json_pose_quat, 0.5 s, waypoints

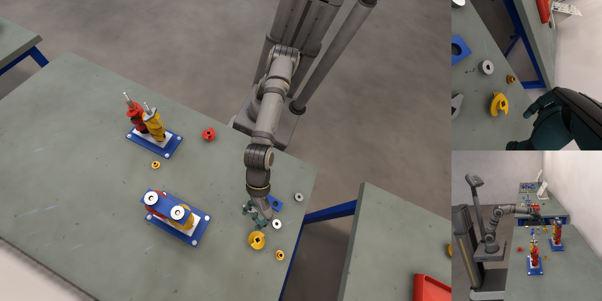R 591 132 869, 46 -19 -87, 38 93 -1, 26, tips 13 13 104, 13 66 105, 6 36 62. Base. Camera 707 47 1502, -41 -12 -90, -44 90 8
{"arm": {"position": [0.591, 0.132, 0.869], "rotation": [0.252, 0.185, 0.948, -0.053], "gripper": 0.026, "thumb": [0.013, 0.013, 0.104], "index": [0.013, 0.066, 0.105], "middle": [0.006, 0.036, 0.062]}, "base": [0.000, 0.000, 0.000]}

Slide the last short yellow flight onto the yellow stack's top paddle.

{"arm": {"position": [0.622, 0.189, 0.825], "rotation": [0.325, 0.031, 0.945, -0.010], "middle": [0.006, 0.036, 0.061]}}
